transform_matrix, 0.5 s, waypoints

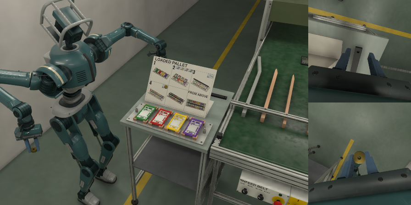R 148 -501 140, 12 -16 -98, -76 -64 1, 27. L 374 478 87, 0 0 -100, 2 100 0, 45. Base. Camera 1081 -1092 1121, -35 72 -60, 90 43 -1
right matrix: 0.633 -0.765 0.122 0.148 -0.749 -0.644 -0.156 -0.501 0.198 0.007 -0.980 0.140; gripper: 0.027
left matrix: -1.000 0.019 -0.004 0.374 0.019 1.000 -0.003 0.478 0.004 -0.003 -1.000 0.087; gripper: 0.045
base: 0.000 0.000 0.000

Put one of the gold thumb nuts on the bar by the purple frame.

right matrix: 0.633 -0.766 0.112 0.148 -0.750 -0.643 -0.153 -0.502 0.190 0.013 -0.982 0.141; gripper: 0.000
left matrix: -1.000 0.021 0.002 0.379 0.021 1.000 -0.005 0.475 -0.002 -0.005 -1.000 0.070
